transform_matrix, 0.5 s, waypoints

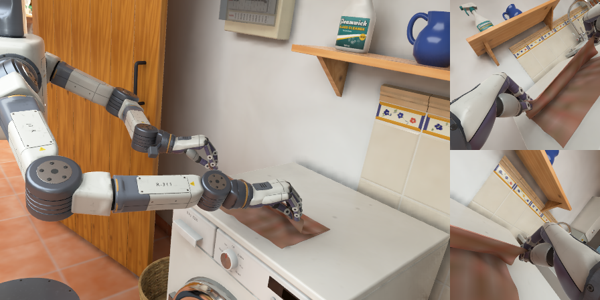R 700 -539 927, 69 -9 -72, 71 -9 70, 0, tips 12 43 125, 23 51 126, 4 52 128, -12 47 122, -28 49 110. L 602 -235 927, 67 -18 -72, -70 19 -69, 0, tips 16 -42 126, 23 -50 126, 4 -46 126, -12 -45 121, -28 -49 109. Base. Camera 203 -1236 1361, 37 87 -33, 93 -36 11
right matrix: 0.128 0.711 0.692 0.700 0.992 -0.091 -0.090 -0.539 -0.001 0.698 -0.717 0.927; gripper: 0.000; thumb: 0.012 0.043 0.125; index: 0.023 0.051 0.126; middle: 0.004 0.052 0.128; ring: -0.012 0.047 0.122; little: -0.028 0.049 0.110
left matrix: -0.264 -0.696 0.668 0.602 -0.964 0.189 -0.184 -0.235 0.002 -0.693 -0.721 0.927; gripper: 0.000; thumb: 0.016 -0.042 0.126; index: 0.023 -0.050 0.126; middle: 0.004 -0.046 0.126; ring: -0.012 -0.045 0.121; little: -0.028 -0.049 0.109
base: 0.000 0.000 0.000

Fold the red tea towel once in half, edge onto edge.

right matrix: 0.129 0.686 0.716 0.698 0.992 -0.088 -0.094 -0.543 -0.001 0.722 -0.692 0.914; thumb: 0.017 0.062 0.119; index: 0.020 0.039 0.122; middle: 0.004 0.043 0.123; ring: -0.012 0.048 0.122
left matrix: -0.264 -0.667 0.696 0.596 -0.964 0.186 -0.188 -0.240 -0.005 -0.721 -0.693 0.914; thumb: 0.017 -0.061 0.119; index: 0.020 -0.039 0.121; middle: 0.004 -0.043 0.123; ring: -0.012 -0.044 0.120
